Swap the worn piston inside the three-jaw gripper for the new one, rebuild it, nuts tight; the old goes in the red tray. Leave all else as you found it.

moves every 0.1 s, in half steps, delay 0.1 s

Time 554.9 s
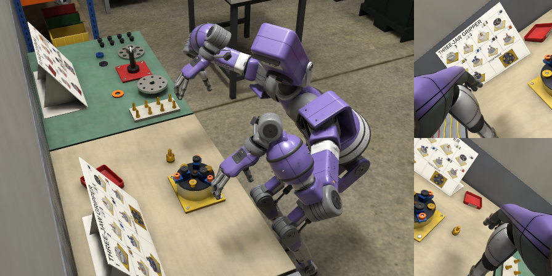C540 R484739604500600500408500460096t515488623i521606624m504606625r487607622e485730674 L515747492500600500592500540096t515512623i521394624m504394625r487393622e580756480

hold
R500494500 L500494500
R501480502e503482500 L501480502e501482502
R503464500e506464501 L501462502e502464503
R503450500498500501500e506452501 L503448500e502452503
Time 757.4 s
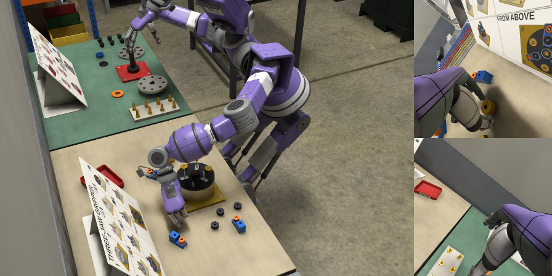C540 R434719659500600500410500457096t515488623i521606624m504606625r487607622e434711729 L471795502524597505480500598021t515478624i515428625m506457574r490460566e523722544

L503426508500580500500
L508420514502604499500e623472482
L510424520502614499500e635498488
L517434528500616500500e636518498
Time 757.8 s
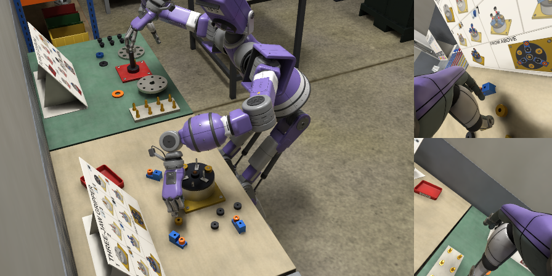C540 R434719659500600500410500457096t515488623i521606624m504606625r487607622e434711729 L471781503524597493529500596021t515478624i515428625m506456574r490460566e540716540

L522442531501616502500
L524452537501612502500
L528462542503608500500
L529476546502606499500
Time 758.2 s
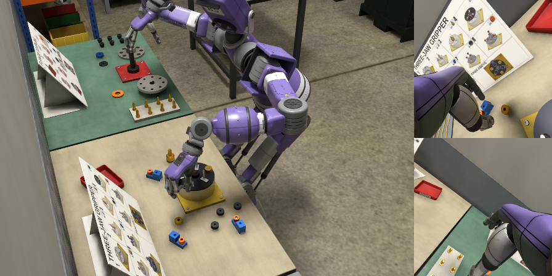C540 R434719659500600500410500457096t515488623i521606624m504606625r487607622e434711729 L474769509511597478589500545021t515478624i515428625m506456574r490460566e565721541

L530484548503606500500
L534492550503608500500
L534496550503610500500
L534500552503614500500
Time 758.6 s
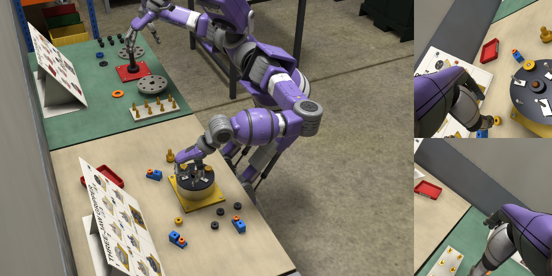C540 R434719659500600500410500457096t515488623i521606624m504606625r487607622e434711729 L480765519493597475596499472021t515478624i515428625m506456574r490460566e575725544

L535504554504618499500
L536502556503618498500
L536502558503618498500
L538502564503618498500e449482490
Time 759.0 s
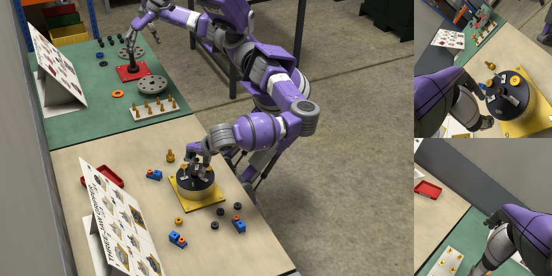C540 R434719659500600500410500457096t515488623i521606624m504606625r487607622e434711729 L487765530477597488545499411021t515478624i515428625m506456574r490460566e571724542

L539508566503614498500e454482493
L532530554502590499500e465492494
L522558538502560496500e476502496
L512560519502530496500
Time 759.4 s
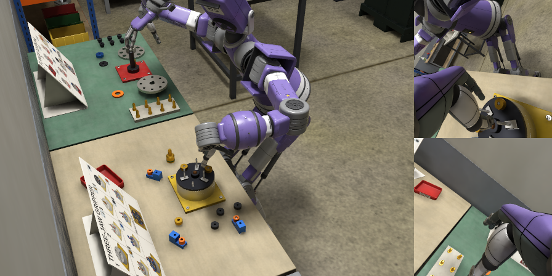C540 R434719659500600500410500457096t515488623i521606624m504606625r487607622e434711729 L494767543475597507471499404021t515478624i515428625m506456574r490460566e563721541

L505544506500512497500
L500530500
L500526500
L500518500
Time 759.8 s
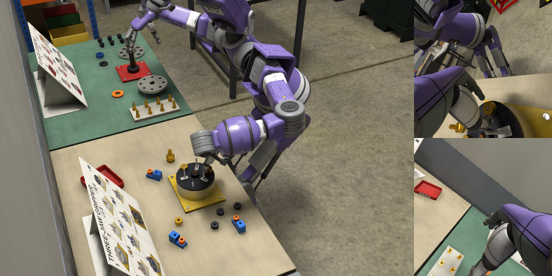C540 R434719659500600500410500457096t515488623i521606624m504606625r487607622e434711729 L496777546478597510458500409021t515478624i515428625m506456574r490460566e561723540

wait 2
Lt499501500
Lt499499500i500501500
Lt500496500i500504500
hold
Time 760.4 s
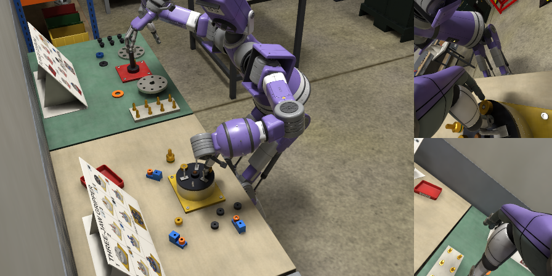C540 R434719659500600500410500457096t515488623i521606624m504606625r487607622e434711729 L496779546478597510458500409020t515477624i515428625m506456574r490460566e561723540

L500500500500498500500t500496500i500504500
L500500500500496500500t500497500i500504500
L500500500500490500500t500497500i500504500
L500500500500486500500t500502500i500504500
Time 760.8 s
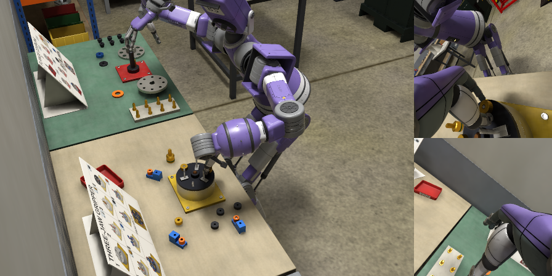C540 R434719659500600500410500457096t515488623i521606624m504606625r487607622e434711729 L496779546478597510459500409014t515473624i515432625m506456574r490460566e561723540

L500500500500478500500t500497499i500504499
L501500502500468500500t501486496i501513496m500500497r500500498
L500500503500434500500t502477493i503521492r500500497
L501500504500400500500t503476492i504523491m500500497
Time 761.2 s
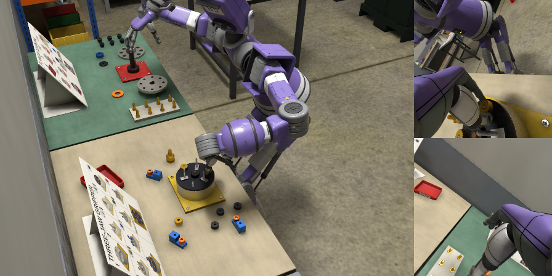C540 R434719659500600500410500457096t515488623i521606624m504606625r487607622e434711729 L496779546477597506474500403012t515472624i515435625m506456574r490460565e565724541

L501498504500380503500m500500497r500500497
L499500506500376503500m500500497r500500497e602536549
L498498504501384502500t504477492m500500497
L498498504501394502500t505477492m500500497r500500497
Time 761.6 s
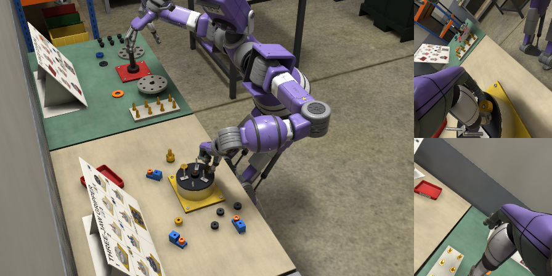C540 R434719659500600500410500457096t515488623i521606624m504606625r487607622e434711729 L496780546479597487550499413010t513471624i517436625m506456569r490459561e585730548

L498498504500400503500e543516532
L497498502498408501500i502522492m500500497r500499497
L497500502500408500500
L497500502500408500500t506476492m500500497
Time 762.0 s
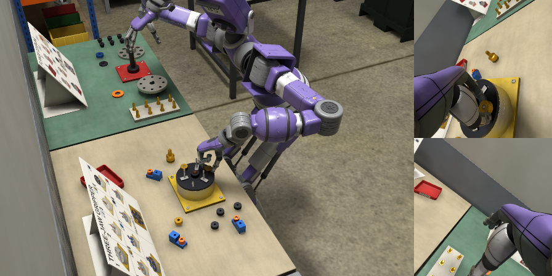C540 R434719659500600500410500457096t515488623i521606624m504606625r487607622e434711729 L496779546492597477594500467010t513471624i517436625m506456566r490459558e595733554

L497500502498408501500m500499498r500499499
L496500501497404500500
L494500499499392498500
L495500497499386498500
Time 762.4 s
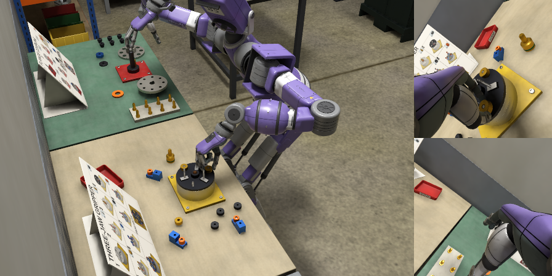C540 R434719659500600500410500457096t515488623i521606624m504606625r487607622e434711729 L496779546508597477595500532010t514470624i516435625m506455563r490458556e589730550

L495500497499378498500e354466447
Re501500502 L496500495499376498500e351462462
L496500495498374497500
L498498494498376497500e380474493
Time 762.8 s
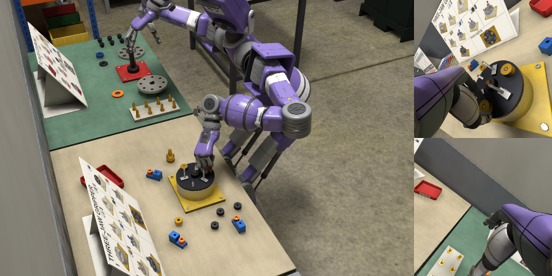C540 R434719659500600500410500457096t515488623i521606624m504606625r487607622e434711729 L495779546521597492539499592010t514470624i516435625m506455563r490458556e563724540

Re501496502 L498500494499374496500e397460502
L501500494499378496500e418452509
L499498496499420496500
L500498497499466498500
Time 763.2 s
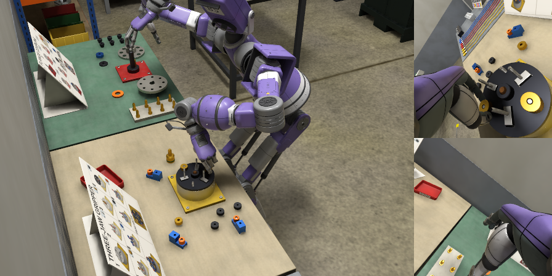C540 R434719659500600500410500457096t515488623i521606624m504606625r487607622e435711729 L495779546521597512454499589010t515470624i516435625m506455563r490458556e543716540

hold
L499500498499500498500
hold
hold
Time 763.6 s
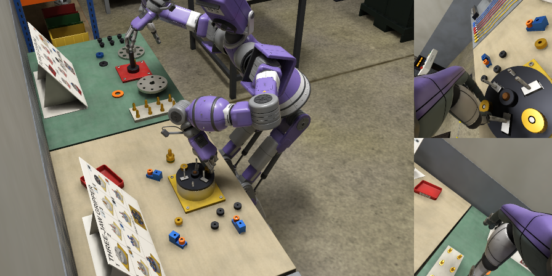C540 R434719659500600500410500457096t515488623i521606624m504606625r487607622e435711729 L495779546520597514442500581010t515470624i516435625m506455563r490458556e541716540

L500498500500504500500t504481494i502518494r500499500
L500496500500508500500t502493498i501507498
L497494500500518500500t500501500i500499500r500501500
L497492500500532500500r500501500
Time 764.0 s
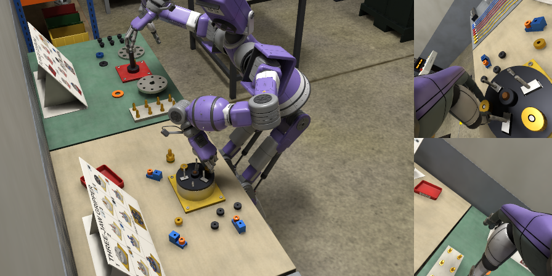C540 R434719659500600500410500457096t515488623i521606624m504606625r487607622e435711729 L495779546520597514444500583011t515471624i515435625m506455563r490457556e541715540

L498492501500564500500t499501500i500498500e532494498
L501496504500594500500t499502500i500498500e550500499
L502498506500608500500t499503500i500497500
L502500506500612500500i501499500
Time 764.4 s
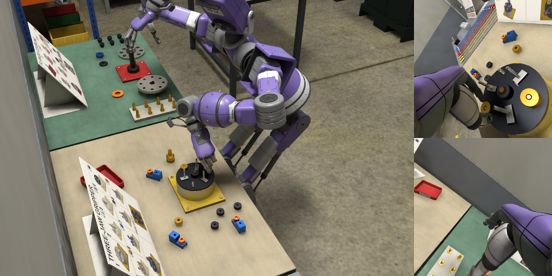C540 R434719659500600500410500457096t515488623i521606624m504606625r487607622e435711729 L495778546524597504483500599015t515473624i515432625m506455563r490458556e547715540

L502502506500616500500t500503500i500499500m500501503r500501502
L505502506500614500500m500501504r500501504
L507500505500612500500m500501507r500501505
L505500503501614502500i500499500m500500506r500501506
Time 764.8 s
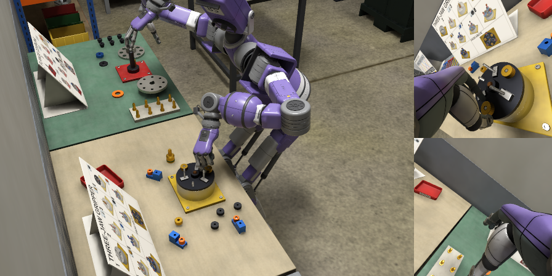C540 R434719659500600500410500457096t515488623i521606624m504606625r487607622e435711730 L495778546520597486559500581018t515476624i516431625m506456566r490459558e569723542

L504502502501612502500m500500503r500501505e616546557
L506502501501606502500m500500502r500500504e584514549
L508502497501600502500m500500502
L506498495501594502500
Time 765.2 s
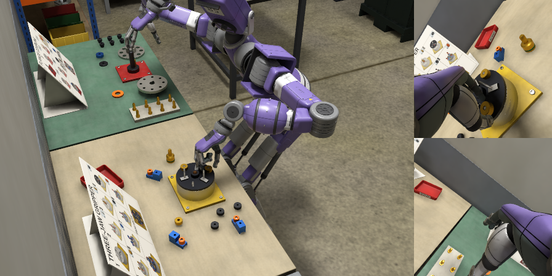C540 R434719659500600500410500457096t515488623i521606624m504606625r487607622e435711729 L496778547505597475599499515019t515477624i516429625m506457571r490460565e591732552

L503500498503592500500m500500502
L500500497501592502500m500500502
L502500496501596502500
L503500495500602500500
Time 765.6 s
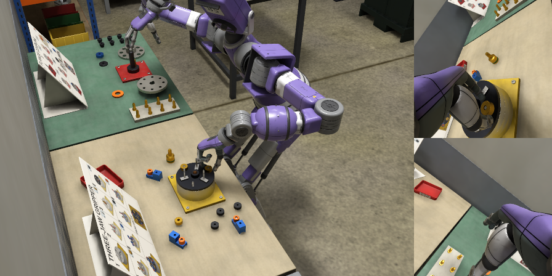C540 R434719659500600500410500457096t515488623i521606624m504606625r487607622e435711729 L496778546488597478587499451019t515477624i516429625m506457573r490459566e594731553

L502500496502610499500
L500500497502616499500
L499502496502614499500
L501506494499614498500e395476463
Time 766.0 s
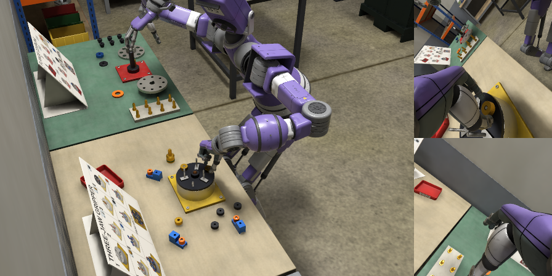C540 R434719659500600500410500457096t515488623i521606624m504606625r487607622e435711729 L496778546476597493530500405019t515477624i516429625m506457574r490459566e581728546

L501512494499612498500
L500510497499574498500
hold
L502500499498506497500
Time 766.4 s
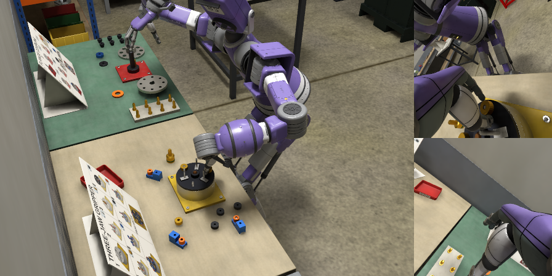C540 R433719659500600500410500457096t515488623i521606624m504606625r487607622e435711730 L496779546476597511460500408019t515477624i516429625m506457574r490459566e562725540

hold
hold
L499502498500498500500t500499500
L500500500500496500500t500496500i499503500
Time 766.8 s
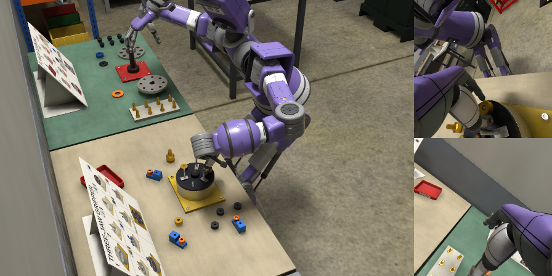C540 R434719659500600500410500457096t515488623i521606624m504606625r487607622e435711730 L496779546478597510458500409019t515477624i516429625m506457574r490459566e561724540

L500500500500492500500
L500500500500490500500t500496500i499504500
L501500502500488500500t500497500i500504500
L501500502500478500500t500499500i500504500
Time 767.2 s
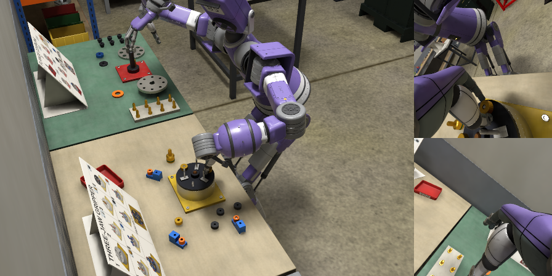C540 R434719659500600500410500457096t515488623i521606624m504606625r487607622e435711730 L496779546477597509462500407014t515473624i515432625m506457574r490459566e562725540

L501500504500444500500t501501500i501505500
L501500504500408500500t501496499i501503499
L501500504500390500500t502488497i502509497m500500498r500500498e600520533
Re498504497 L501500504500386500500t502481495i502516495m500500497r500500497e599528542
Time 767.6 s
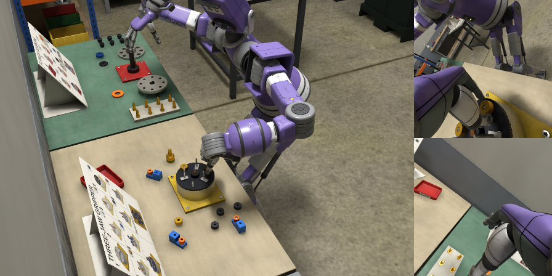C540 R434719659500600500410500457096t515488623i521606624m504606625r487607622e435711730 L496779546476597500499500400013t515474624i515435625m506457574r490459566e572726543

L498498504501384502500t502479493i502519493m500500497
L495498504500384503500m500500497r500500497e580524547
L495498504500392503500t503479494i503519494m500500497r500500497
L495498504500404503500t503481494m500500497
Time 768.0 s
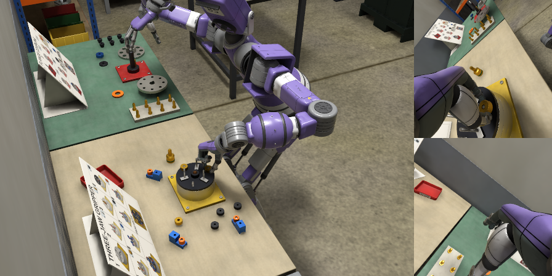C540 R434719659500600500410500457096t515488623i521606624m504606625r487607622e434711729 L496779546484597482572499431010t514471624i515435625m506457571r490459562e590731551

L497498502501406502500t503480494m500500497r500500497
L496500501501408502500e498500501
L496500501500406500500m500500497r500499497
L494498499500404500500
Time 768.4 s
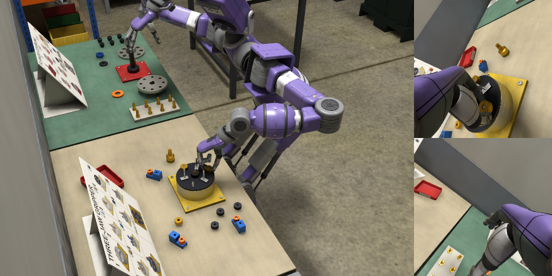C540 R434719659500600500410500457096t515488623i521606624m504606625r487607622e434711729 L496779546498597476600499491010t514471624i515435625m507456567r490459559e594731554

L494500499500398500500i503520493m500500497
L496500498498394501500m500499498r499499499
L495500497499388498500
L495500497499382498500e356472453
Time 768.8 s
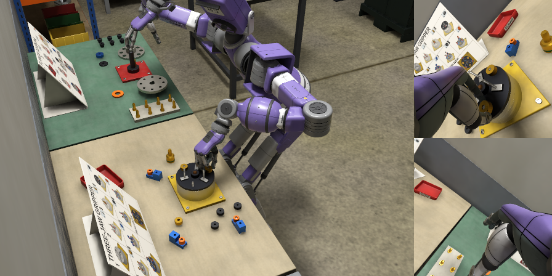C540 R434719659500600500410500457096t515488623i521606624m504606625r487607622e434711729 L495779546513597481582500557010t514471624i515436625m507456564r490458557e581728546

L496498495499384498500
L499498496498384497500e376474481
Re499504498 L499500496499384496500e391466494
Re499504498 L502500496501384494500e408450503
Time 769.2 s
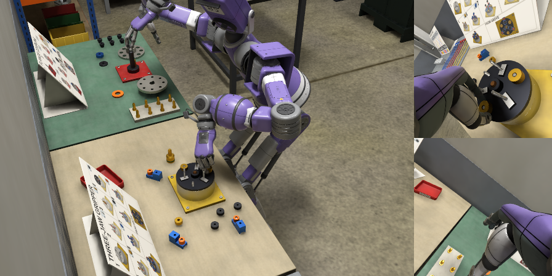C540 R434719659500600500410500457096t515488623i521606624m504606625r487607622e435711730 L495779546523597497514500599011t513471624i515436625m507456563r489458556e555724539

L502498496500388497500t505480493i503519493m500499499r500499499e432450507
L502498499500420497500
L500498500500464497500
hold
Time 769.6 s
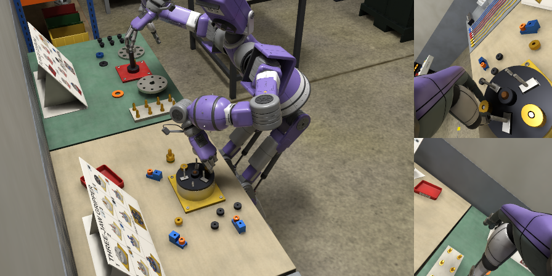C540 R434719659500600500410500457096t515488623i521606624m504606625r487607622e434711729 L495779545520597513445500583011t514471624i515435625m507455563r489457555e541716540

hold
L500498500502504499500t504483495i503517494
L500496500502510499500t501493498i501507498
L500494500500518500500t499500500i500499500
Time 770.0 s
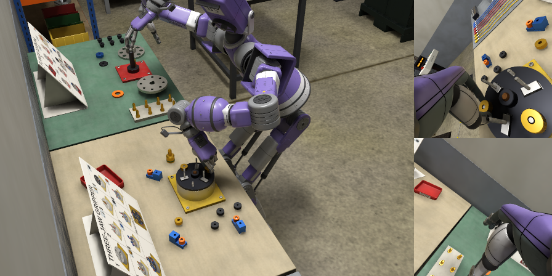C540 R434719659500600500410500457096t515488623i521606624m504606625r487607622e435711729 L495779546520597514442500581011t515471624i515435625m507455562r489457555e541716540

L500492500500532500500t499501500i500499500e513492500
L498492501500564500500t499501500i500499500e532492498
L500494503500596500500t499501500i500498500e554498498
L502498506500612500500t500503500i500497500
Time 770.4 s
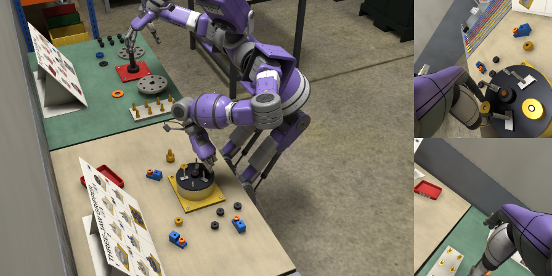C540 R434719659500600500410500457096t515488623i521606624m504606625r487607622e435711729 L495778545523597509464500593015t515473624i515433625m507455562r489457555e544715540

L502500509500614500500
L503502508500614500500
L504500505500614500500m500501503r500501503
L505500503501614502500t500501500i500499500m500501506r500501505
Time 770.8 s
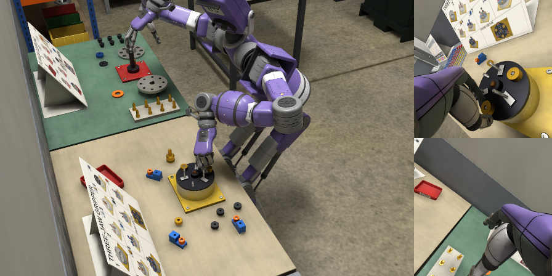C540 R434719659500600500410500457096t515488623i521606624m504606625r487607622e435711729 L495778546523597490542500591019t514476624i515430625m507455562r489457555e562720541

L505500503501612502500r500501505
L507500502501610502500m500500506r500501505e611546558
L506500501501606502500t501501500m500500505r501501505e584512549
L506500498501600502500m500501504r501501504
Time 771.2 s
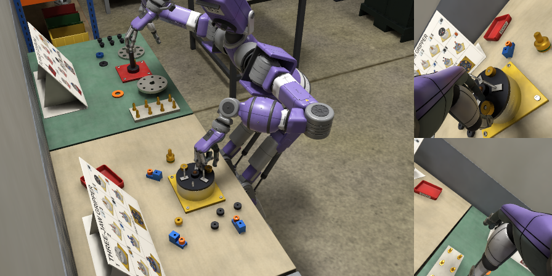C540 R434719659500600500410500457096t515488623i521606624m504606625r487607622e435711729 L496777547509597477594499533019t514477624i515429625m507456569r489458561e588732550

L505500496501594502500m499501503r500501503
L503500495502592503500m499500502r500501502
L502500496503594500500
L502500496503594500500
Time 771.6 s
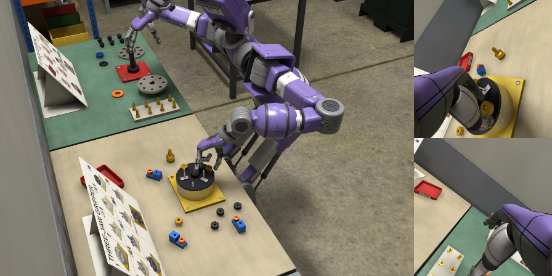C540 R434719659500600500410500457096t515488623i521606624m504606625r487607622e434711729 L496778546492597476594499465020t515477624i515429625m506457573r490460566e595732554

L502500496502604499500
L502500496500610500500
L500500497500614500500
L501502494502614499500
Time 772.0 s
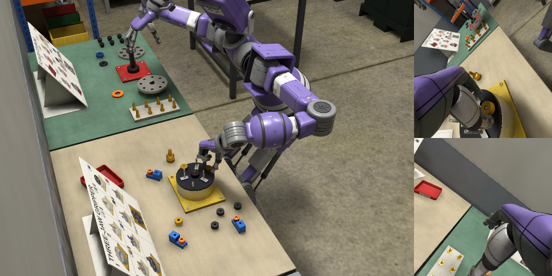C540 R434719659500600500410500457096t515488623i521606624m504606625r487607622e434711729 L496777546478597488548500413020t515477624i515429625m506456574r490460566e585729548

L501506494500616497500e391476461
L499510496500610497500
L499508498500576497500
hold
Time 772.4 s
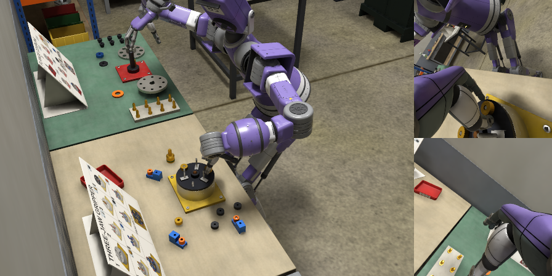C540 R434719659500600500410500457096t515488623i521606624m504606625r487607622e435711730 L496778546475597508471500404020t515477624i515429625m506456574r490460566e565725541

L502500499499506498500
hold
hold
L500500500499498498500t500499500i500501500
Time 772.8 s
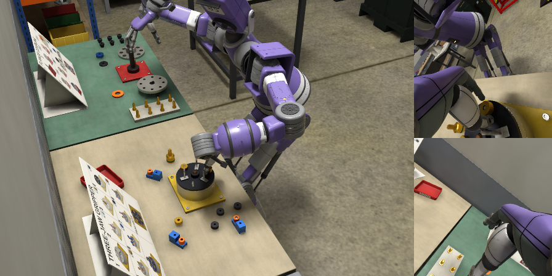C540 R434719659500600500410500457096t515488623i521606624m504606625r487607622e435711730 L496779546477597511458501409020t515477624i515429625m506456574r490460566e561724540

L500500500499496498500t500496500i500504500
L500500500500492500500
L500502500500490500500t500496500i500504500
L501502502500488500500t500497500i500504500
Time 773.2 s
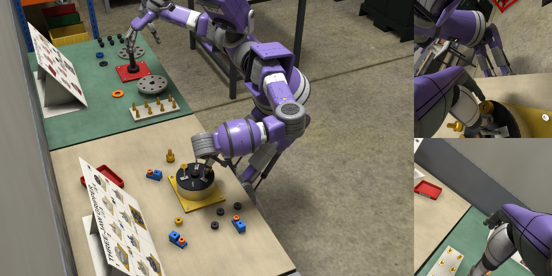C540 R434719659500600500410500457096t515488623i521606624m504606625r487607622e435711730 L496779546478597510460500408016t515474624i515431625m506456574r490460566e562725540

L501500502500478500500t500501500i500504500
L501500502500444500500i500505500
L502500503500408500500t500497499i500503499
L501500504500390500500t501488498i501510497m500500498r500500498e603520534
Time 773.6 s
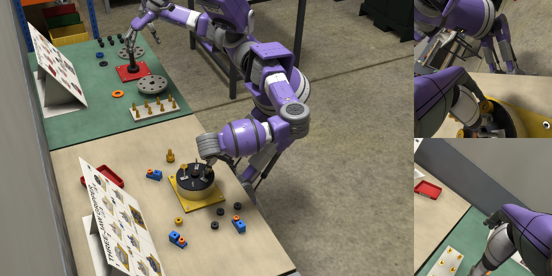C540 R434719659500600500410500457096t515488623i521606624m504606625r487607622e435711730 L496779546476597505481500402014t515475624i515434626m506456574r490460566e567725541

Re498504497 L501500504498386501500t502481495i503518494m500500497r500500497e599530542
L498498504500384503500t502480494i503521493
L495498504500386503500t503480494m500500497r500500497
L497498502501394502500m500500497r500500497e554510536
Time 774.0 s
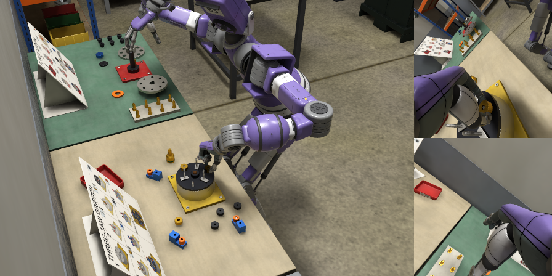C540 R434719659500600500410500457096t515488623i521606624m504606625r487607622e434711729 L496779546481597485556499417011t514471624i516435625m506456571r490460563e587730549

L497498502501400502500m500500497
Re500500500 L496500501500406503500m500500497r500500497e520506515
L497500500498410501500
L497500500498408501500m500500497r500499497
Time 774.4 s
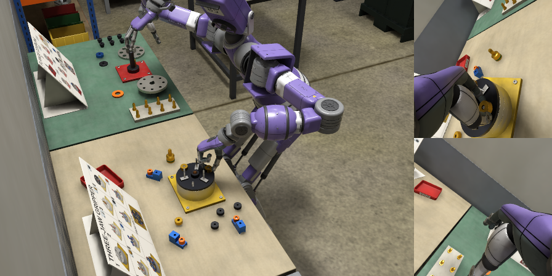C540 R434719659500600500410500457096t515488623i521606624m504606625r487607622e434711729 L496779546495597477597499474010t514471624i515435625m506456568r490460560e595731554

L496500498498402501500
L496498498498396501500m500500497r500499498
L495498497500390500500
L496500495500388500500
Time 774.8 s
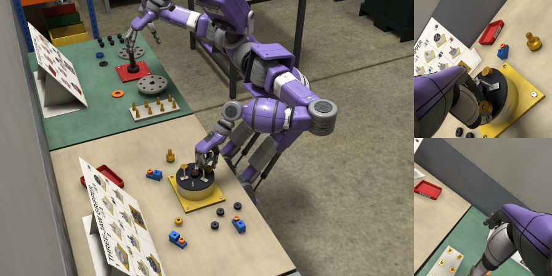C540 R434719659500600500410500457096t515488623i521606624m504606625r487607622e434711729 L495779546510597478591500542010t515470624i515435625m506456565r490459557e586729549

Re501500502 L496500495499384498500t502483495i503519494m500499499r500499499e359470456
L498500494499386498500t503481494i504521493
L499500493499384498500r500498499
Re500502500 L499502496500384497500e394470494
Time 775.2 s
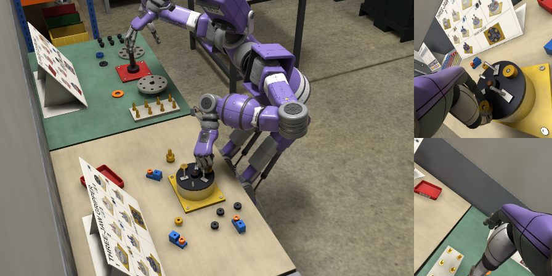C540 R434719659500600500410500457096t515488623i521606624m504606625r487607622e434711729 L495779546522597492533500594011t515471624i516436625m506455563r490458556e561724540

L499502496500384497500e407452504
L502500496499390498500e431450509
L502500499499422498500
L500500500500466500500
